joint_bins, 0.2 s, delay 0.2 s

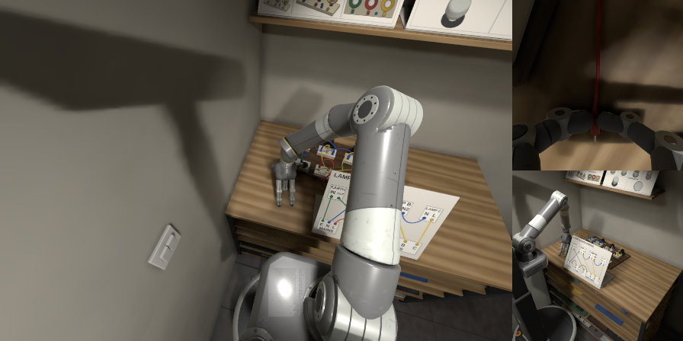R joints 1 55 27 103 -50 37 -158, 556 199 4, -1 3 -100, -94 -34 0, 4, tips 0 -18 157, 30 120 161, 0 9 159, -30 120 161. Torso joints 837. Base. Head 16 55. Camera 10 176 875, 55 16 -82, 27 -96 0

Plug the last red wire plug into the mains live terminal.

128 128 128 128 128 128 128 0 128 128 128 128 126 129 128 128 128 128 126 130 128 128 128 128 128 128
